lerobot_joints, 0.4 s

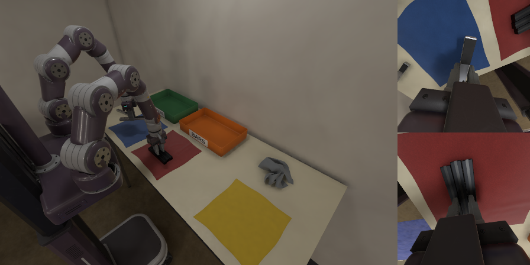R joints -31 34 42 84 0 19 -60, 383 2 34, 0 0 -100, 100 1 0, 24. L joints 13 20 29 110 0 21 -53, 380 265 133, 0 0 -100, -63 -77 0, 21. Torso joints 806. Base. Camera 41 -716 760, 52 59 -62, 73 -68 -3
{"right_j1.pos": -30.7, "right_j2.pos": 34.4, "right_j3.pos": 42.4, "right_j4.pos": 84.3, "right_j5.pos": -0.3, "right_j6.pos": 18.7, "right_j7.pos": -59.6, "right_grip.pos": 26, "left_j1.pos": 13.4, "left_j2.pos": 19.7, "left_j3.pos": 29.1, "left_j4.pos": 109.7, "left_j5.pos": 0.2, "left_j6.pos": 21.5, "left_j7.pos": -53.0, "left_grip.pos": 23, "t1.pos": 805.8, "forward.pos": 0.0, "left.pos": 0.0, "turn_left.pos": 0.0}

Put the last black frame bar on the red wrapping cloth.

{"right_j1.pos": -30.7, "right_j2.pos": 31.8, "right_j3.pos": 41.8, "right_j4.pos": 86.0, "right_j5.pos": -0.3, "right_j6.pos": 20.3, "right_j7.pos": -59.5, "right_grip.pos": 32, "left_j1.pos": 13.2, "left_j2.pos": 19.7, "left_j3.pos": 29.1, "left_j4.pos": 109.7, "left_j5.pos": 0.3, "left_j6.pos": 21.5, "left_j7.pos": -53.4, "left_grip.pos": 13, "t1.pos": 805.9, "forward.pos": 0.0, "left.pos": 0.0, "turn_left.pos": 0.0}
